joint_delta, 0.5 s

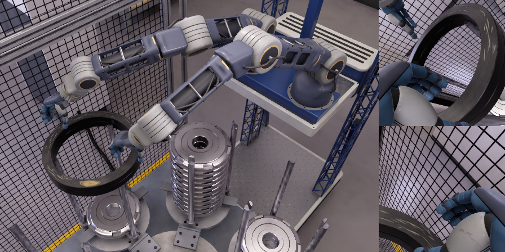R joints -6 64 -46 51 25 39 53, 933 -335 1110, 28 12 -95, 38 -93 0, 53, tips 13 7 104, 18 72 106, 3 73 105, -10 73 102. L joints -12 55 -4 56 43 56 -83, 851 -76 1108, 5 1 -100, -31 95 0, 53, tips 13 -6 104, 18 -72 106, 4 -73 105, -10 -73 102. Torso joints 655. Camera 1182 485 1940, -47 -46 -75, -70 72 0

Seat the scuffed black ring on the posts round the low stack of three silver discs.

R509512500476500509507501t500500500i500500499m500500500r500500500 L499510501485500499503501t501500500i500500499m500500500r500500500
